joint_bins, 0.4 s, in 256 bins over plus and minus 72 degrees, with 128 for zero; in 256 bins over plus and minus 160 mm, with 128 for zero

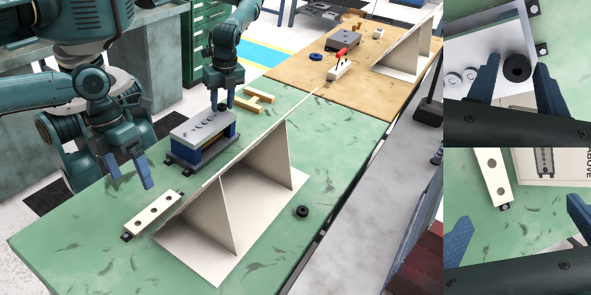R joints 73 61 -85 127 -121 80 -21, 423 -223 146, 35 0 -94, 94 -1 35, 104. L joints 72 48 -86 121 -105 88 -137, 370 166 114, 0 0 -100, 50 87 0, 38. Torso joints 480. Base. Camera 858 -526 644, -44 64 -63, 80 60 5

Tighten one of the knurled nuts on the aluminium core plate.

128 128 128 128 128 128 128 241 122 128 135 128 126 132 215 88 128 128 128 128
